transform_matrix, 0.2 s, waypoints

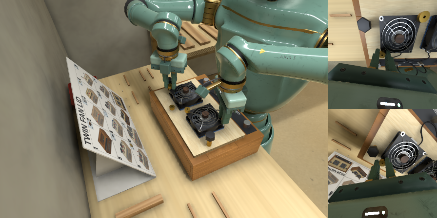R 439 -130 165, 0 1 -100, -47 88 1, 17. L 435 99 165, 0 0 -100, -56 -83 0, 17. Base. Camera 843 324 660, -44 -55 -71, -74 67 -6
right matrix: -0.881 -0.473 -0.003 0.439 -0.473 0.881 0.006 -0.130 0.000 0.007 -1.000 0.165; gripper: 0.017
left matrix: 0.830 -0.558 0.004 0.435 -0.558 -0.830 -0.001 0.099 0.004 -0.002 -1.000 0.165; gripper: 0.017
base: 0.000 0.000 0.000

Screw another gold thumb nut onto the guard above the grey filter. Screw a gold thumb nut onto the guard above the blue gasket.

right matrix: -1.000 -0.013 -0.002 0.441 -0.013 1.000 -0.001 -0.130 0.002 -0.001 -1.000 0.165; gripper: 0.000
left matrix: 0.470 -0.883 0.003 0.434 -0.883 -0.470 -0.003 0.101 0.004 -0.001 -1.000 0.166; gripper: 0.000
